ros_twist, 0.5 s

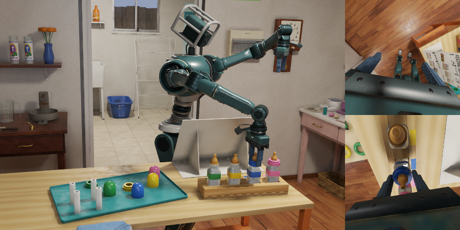R 555 -436 136, -1 0 -100, -72 69 1, 50. L 494 176 458, 0 0 -100, 0 -100 0, 110. Base. Camera 915 -1865 689, -46 86 -25, 88 48 3

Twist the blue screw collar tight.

right_twist: {linear: {x: -0.001, y: 0.000, z: 0.000}, angular: {x: 0.00, y: 0.00, z: -0.65}}
right_gripper: {position: 0.041}
left_twist: {linear: {x: 0.000, y: 0.000, z: 0.000}, angular: {x: 0.00, y: 0.00, z: 0.00}}
left_gripper: {position: 0.110}
cmd_vel: {linear: {x: 0.000, y: 0.000}, angular: {z: 0.000}}
